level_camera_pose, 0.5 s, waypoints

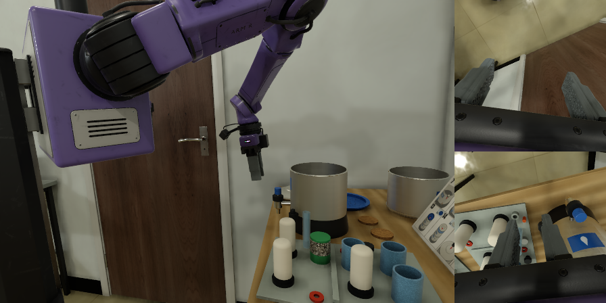R 79 205 748, 12 99 -3, 30 -1 95, 32. L -344 86 1055, 0 100 0, -63 0 77, 94. Base. Camera 398, -1 17 98, 100 6 0
R520551437512599497530499595032 L414522514500600500437500577094 B500500500

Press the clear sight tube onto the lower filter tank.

R540554414502600499543500590032 L414521514500600500437500577094
